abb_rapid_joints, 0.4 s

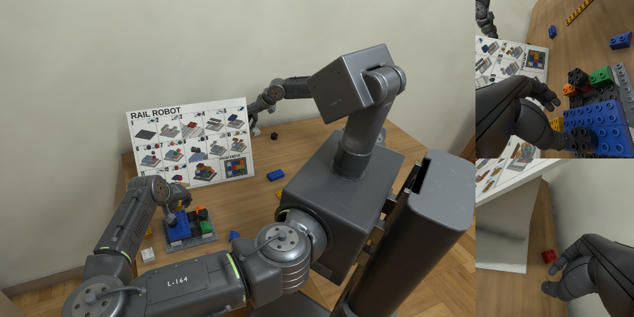R joints 111 75 -122 100 95 -41 -3, 529 -361 106, -1 0 -100, 90 43 0, 4, tips 13 27 105, 13 51 105, 6 36 62, -8 34 55, -18 33 50. L joints 81 59 -88 118 98 -51 -44, 446 127 97, 20 -1 -98, 6 100 0, 41, tips 13 -13 105, 20 -66 105, 6 -67 106, -9 -34 55, -18 -32 50. Torso joints 641. Base. Camera -19 502 789, 43 -63 -64, -80 -59 4
T_ROB_R: MoveAbsJ [111.2,75.1,-121.9,100.4,95.1,-41.1,-2.8], vmax, fine, tool0;
T_ROB_R: g_MoveTo 4.0;
T_ROB_R: Set_thumb [12.5,27.2,104.9];
T_ROB_R: Set_index [13.1,51.3,105.2];
T_ROB_R: Set_middle [5.5,36.5,62.4];
T_ROB_R: Set_ring [-8.4,33.8,55.5];
T_ROB_R: Set_little [-18.1,33.2,50.0];
T_ROB_L: MoveAbsJ [80.5,59.2,-87.5,118.0,98.1,-51.3,-44.1], vmax, fine, tool0;
T_ROB_L: g_MoveTo 41.0;
T_ROB_L: Set_thumb [13.4,-12.8,105.4];
T_ROB_L: Set_index [19.9,-66.3,105.2];
T_ROB_L: Set_middle [5.7,-66.5,105.5];
T_ROB_L: Set_ring [-8.6,-34.0,55.4];
T_ROB_L: Set_little [-17.6,-32.4,50.2];
Set_torso [640.7];
Set_base [0.0,0.0,0.0];

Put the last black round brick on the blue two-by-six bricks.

T_ROB_R: MoveAbsJ [111.2,75.2,-121.9,100.4,95.1,-41.0,-2.8], vmax, fine, tool0;
T_ROB_R: g_MoveTo 3.7;
T_ROB_R: Set_thumb [12.9,27.5,104.8];
T_ROB_R: Set_index [12.3,51.0,105.2];
T_ROB_R: Set_middle [5.0,36.4,62.5];
T_ROB_R: Set_ring [-8.4,33.4,55.8];
T_ROB_R: Set_little [-17.9,33.2,50.1];
T_ROB_L: MoveAbsJ [81.6,59.3,-86.6,118.4,99.2,-52.4,-43.7], vmax, fine, tool0;
T_ROB_L: g_MoveTo 40.8;
T_ROB_L: Set_thumb [12.4,-12.7,104.4];
T_ROB_L: Set_index [20.1,-66.8,105.2];
T_ROB_L: Set_middle [5.7,-66.7,105.6];
T_ROB_L: Set_ring [-8.7,-34.0,54.6];
T_ROB_L: Set_little [-17.2,-32.5,50.3];
